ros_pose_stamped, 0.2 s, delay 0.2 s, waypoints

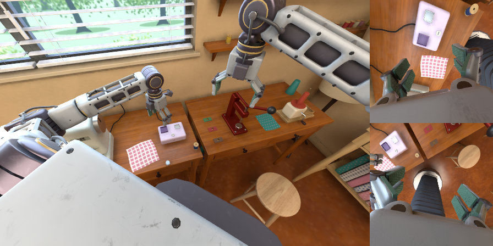R 502 79 454, 0 0 -100, 0 -100 0, 112. L 470 395 216, 0 0 -100, -18 -98 0, 95. Camera 95 41 764, 56 31 -76, 48 -88 0
right_pose: {position: {x: 0.5020, y: 0.0788, z: 0.4536}, orientation: {x: 1.000, y: 0.000, z: -0.001, w: 0.001}}
right_gripper: {position: 0.1119}
left_pose: {position: {x: 0.4697, y: 0.3950, z: 0.2158}, orientation: {x: -0.996, y: 0.090, z: 0.002, w: 0.001}}
left_gripper: {position: 0.0949}

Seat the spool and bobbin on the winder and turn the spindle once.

right_pose: {position: {x: 0.5017, y: 0.0789, z: 0.4538}, orientation: {x: 1.000, y: 0.000, z: 0.000, w: 0.001}}
left_pose: {position: {x: 0.4880, y: 0.3172, z: 0.1818}, orientation: {x: -0.996, y: 0.094, z: 0.000, w: 0.002}}
left_gripper: {position: 0.0848}
